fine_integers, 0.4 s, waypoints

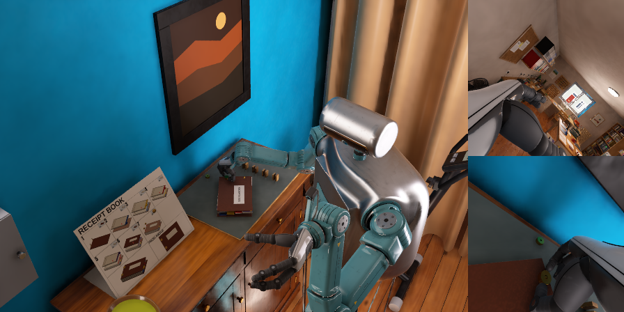R 339 -555 43, -1 0 -100, 46 -89 0, 14, tips 17 26 107, 18 68 108, 7 43 73. L 464 407 611, 99 -12 0, -12 -99 0, 96, tips 15 12 123, 21 -106 124, 4 -106 125. Base. Camera 621 1024 1339, -16 -79 -59, -97 22 -3
33900,-55542,4280,-30496,-7437,132,1415,1695,2645,10664,1755,6774,10752,670,4346,7289,46417,40741,61131,21599,-1229,21626,9600,1513,1195,12311,2122,-10564,12425,409,-10617,12530,0,0,0

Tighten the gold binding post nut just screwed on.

33980,-55604,4367,-28424,-13401,-15,1451,1693,2658,10663,1751,6753,10742,569,4363,7448,46480,40759,61109,21609,-1219,21622,9600,1512,1192,12311,2122,-10561,12426,409,-10614,12531,11,6,3
